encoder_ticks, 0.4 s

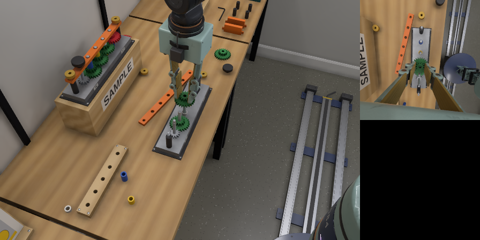R joints 21 35 123 0 22 74, 616 -223 124, 0 0 -100, -100 9 0, 32. Torso joints 155. Camera 379 448 878, 22 -58 -78, -94 -35 0
2285,2444,3447,2047,2300,2895,32,155

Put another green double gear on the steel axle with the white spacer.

2284,2476,3452,2046,2263,2897,23,155
